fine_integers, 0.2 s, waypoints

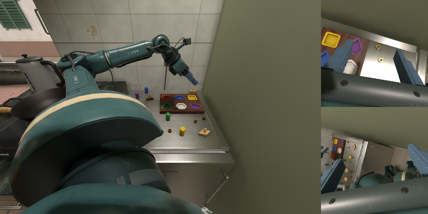R 187 -237 580, 60 31 -74, -2 -92 -40, 110. L 459 449 234, 66 -31 -69, -43 -90 0, 72. Base. Head 60 38. Camera 72 75 469, 39 68 -62, 87 -50 0
18708,-23718,57960,-26137,2071,-8660,11000,45914,44924,23352,26675,-6024,11486,7154,0,0,0,10477,6645

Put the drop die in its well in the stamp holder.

18716,-23710,57958,-26140,2071,-8658,11000,49097,48216,20337,27558,-3598,12143,3154,-12,-13,0,10470,6645
